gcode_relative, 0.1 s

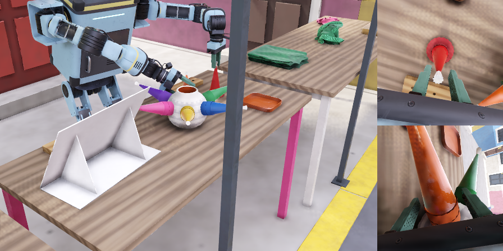R 520 154 101, 63 57 -53, 50 23 84, 80. L 477 384 170, -1 1 -100, 27 -96 -2, 34. Base. Camera 1750 -986 797, -65 61 -46, 68 73 0

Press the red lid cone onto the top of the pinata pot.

T1 G91 G1 X-8.5 Y-7.2 Z8.6
T2 G91 G1 X-0.2 Y-0.5 Z-12.6
